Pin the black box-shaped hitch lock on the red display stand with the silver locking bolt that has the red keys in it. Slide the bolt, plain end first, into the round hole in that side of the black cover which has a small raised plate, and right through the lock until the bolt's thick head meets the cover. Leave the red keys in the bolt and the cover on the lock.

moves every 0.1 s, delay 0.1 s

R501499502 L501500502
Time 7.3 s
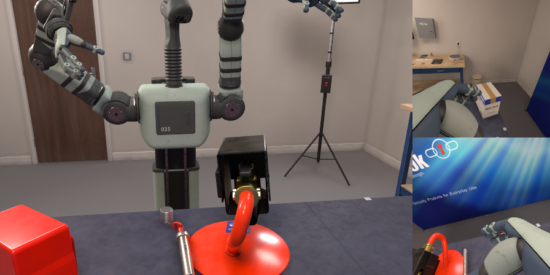C517 R428515459585553498475538411081t513490603i518589604m503589605r489590602e365516531 L572486471522563425405497469080t513510603i518411604m503411605r489410602e520493546

hold
Ri501500500r500491501
Rm501500500r500464495
Ri502500500m502500500r502447473
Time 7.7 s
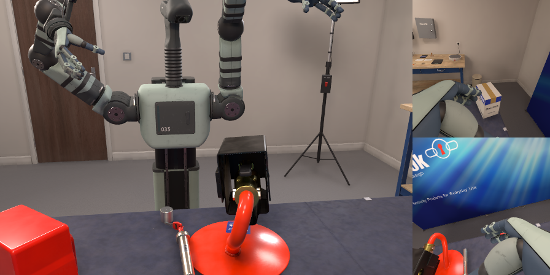C517 R428515459585553498475538411081t513490603i518589604m503589605r489588602e365516531 L572486471522563425405497469080t513510603i518411604m503411605r489410602e520493546

Rr502457456
Rr502481464
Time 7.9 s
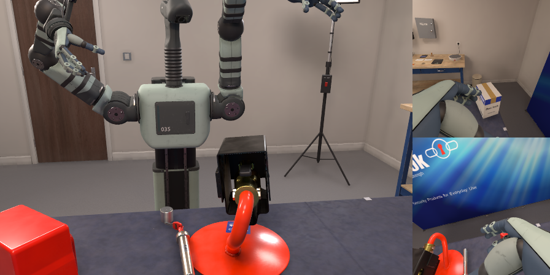C517 R428515459585553498475538411081t513490603i519589604m504589605r489553596e365516531 L572486471522563425405497469080t513510603i518411604m503411605r489410602e520493546

Rr501496482
Rr500499494
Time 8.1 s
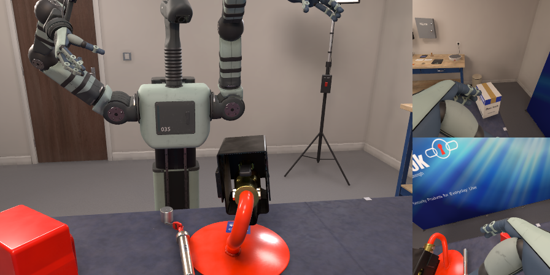C517 R428515459585553498475538411081t513490603i520589604m505589605r491534564e365516531 L572486471522563425405497469080t513510603i518411604m503411605r489410602e520493546

Rr500500495
Lt506497501i500497499m500499500
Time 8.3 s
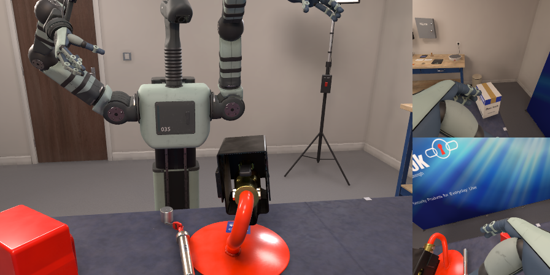C517 R428515459585553498475538411081t513489603i520589604m505589605r492533559e365516531 L572486471522563425405497469080t513510603i518411604m503411605r489410602e520493546

Lt531478501i501492497m500492499r500497499
Lt548452489i503479488m500481496r499489496
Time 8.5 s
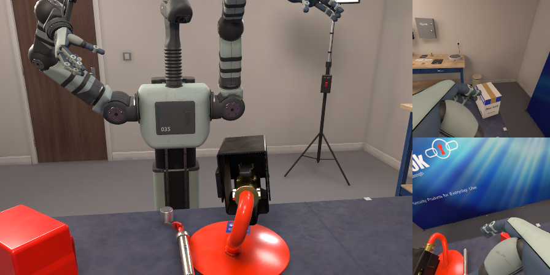C517 R428515459585553498475538411081t513489603i520589604m505589605r491533556e365516531 L572486471522563425405497469080t514510604i518410604m503410605r489410602e520493546

Lt542431472i504474481m500470487r497477488
Lt509426460i504477481m500472483r496475483
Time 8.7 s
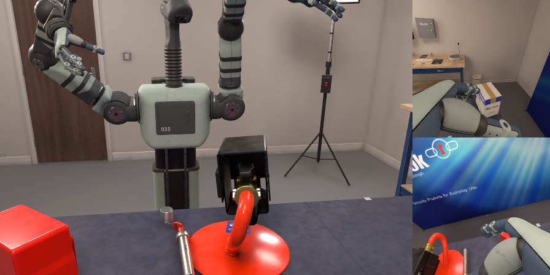C517 R428515459585553498475538411081t513489603i520589604m505589605r491533556e365516531 L572486471522563425405497469076t543491604i519402600m503401604r489406601e520493546

Lt489447468i502488488m500485489r497482486
Lt484471481i501496496m500492493r499493493
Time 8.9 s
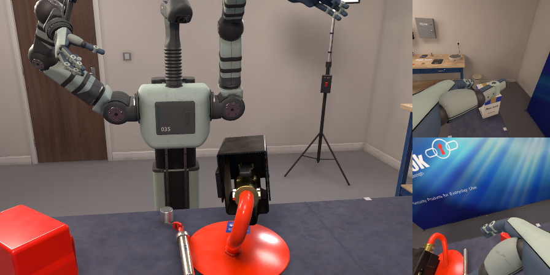C517 R428515459585553498475538411081t513489603i520589604m505589605r491533556e365516531 L572486471522563425405497469047t566443581i521386589m503381594r487388591e520493546

Lt494491494i499501501m500497498
Lt496504504i494520515m500515510r500509508
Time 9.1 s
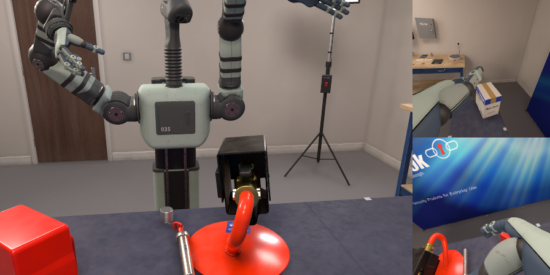C517 R428515459585553498475538411081t513489603i520589604m505589605r491533556e365516531 L572486471522563425405497469026t554417564i522382585m503375589r486381585e520493546

Lt492518511i492549523m500561515r502543517
Lt483530510i494567517m501584487r505576498
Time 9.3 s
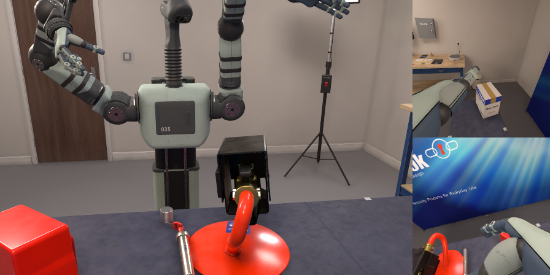C517 R428515459585553498475538411081t513489603i520589604m505589605r491533556e365516531 L572486471522563425405497469021t551416565i520387590m503377591r486383586e520493546

Lt474537501i498553506m502567462r505571466
Lt476531496i500529498m502530461r503540458
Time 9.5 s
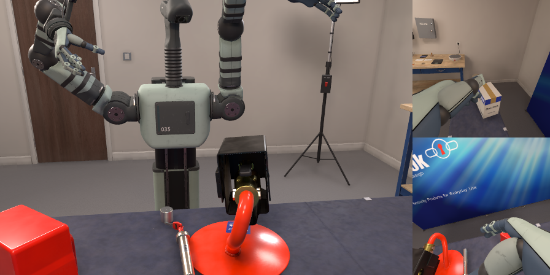C517 R428515459585553498475538411081t513489603i520589604m505589605r491533556e365516531 L572486471522563425405497469000t543431574i514426608m504433602r489426601e520493546

Li500509498m501506481
Lt492507496i500504499
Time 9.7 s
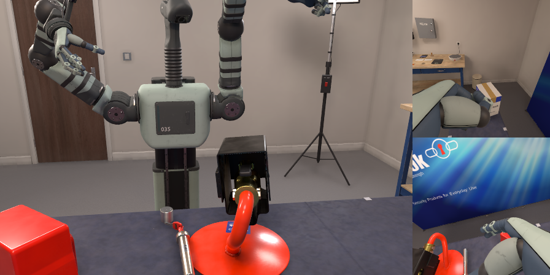C517 R428515459585553498475538411081t513489603i520589604m505589605r491533556e365516531 L572486471522563425405497469000t527453572i514454606m505462568r491465567e520493546

Ri500499501 Lt497502498i500504499m500500498r500500495
R502502501499499501500t500504501i500494501m500496500 L501504500501501500500t499501499
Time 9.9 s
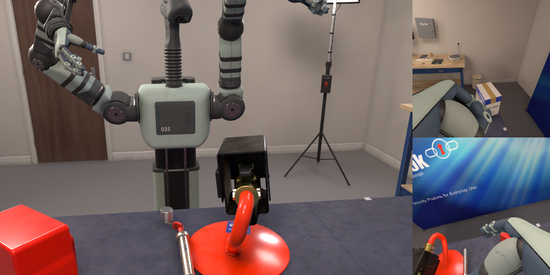C517 R428515459585553498475538411081t513489603i520589604m505589605r491533556e365516531 L572486471522563425405497469000t520461570i514457606m505463564r492466559e520493546

R504505500497497502500t500507501i500490501m500493500 L501510497503504500500t499501499e511500499
R507510499494494503500t500510501i500489500m500490500 L502518492506507499500t499501499e520500500
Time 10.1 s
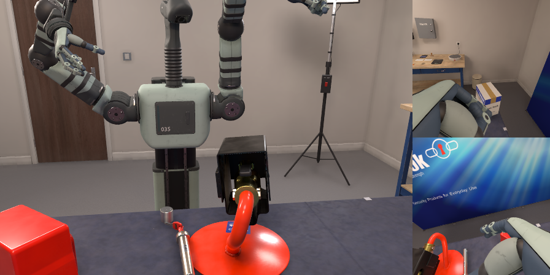C517 R428515459585553499475537411081t513490603i520586605m505589605r491533556e365516531 L572486471521563426405497470000t519462569i514458605m505463563r491466556e520493546

R510515499491490505500t500510500m500489500 L503527487509510498500t499501499e525500501
R511519498489488506500t500510500i500494499m500489500 L502534484511512498500t499500499i500501500e525501502
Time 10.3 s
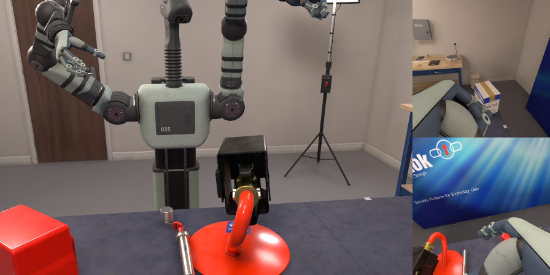C517 R429517459584555500478533408071t513496604i520578606m505583605r491533556e364518531 L572490469518566427403499474000t518462569i514459605m505463562r491466556e524493546

R511521498489488506500t500511500i500493500m500489500e491517490 L501536483512514498500e521502502
R511522498489488506500t500506500i500495500m500495500e492517489 L501536483513515498500e517502500
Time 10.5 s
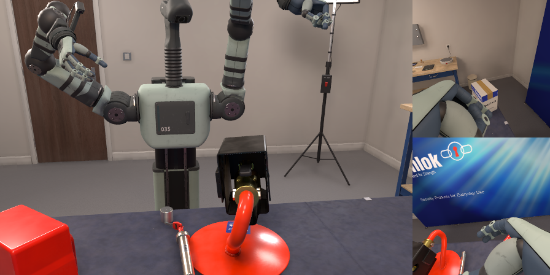C517 R431522458581559503485525404060t513503604i520574605m505575605r491533556e362521530 L572497466513572432401502483000t518463568i514459605m505463562r491466556e530493547

R511522497488487507500t500505500i500495500m500495500 L501537482513515498500
R512522498488487507500t499500500i500499500m500499500 L501538482512514498500
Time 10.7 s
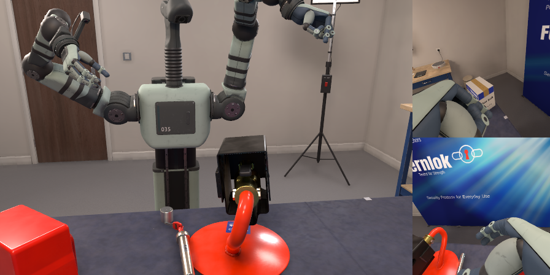C517 R434527458578563505493516402049t513508605i520570605m505570605r491533556e360525528 L572505462507578438400505494000t517463568i514460605m505463562r491466556e534494548

R512522498488487506500t500512499i500495500m500494499r500500499 L501538482512514498500
R513522498488487506500t500501500i500498500m500498500r500501500 L501537482513514498500
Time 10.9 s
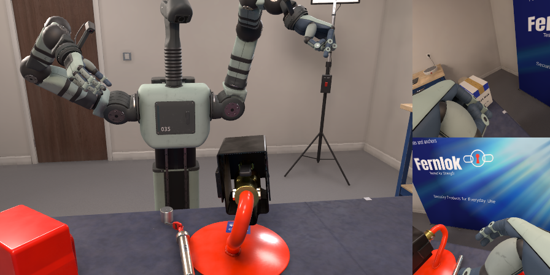C517 R436532457574567506502507400046t513509604i520568605m505569605r491533556e359527527 L572514458503583445400506505000t517463568i514460605m505463562r491466556e537495546

R512522498488487507500t500504500i500497500m500498500 L501537482513514498500
R512522498488487507500t500498500i501500500 L499535483511515498500
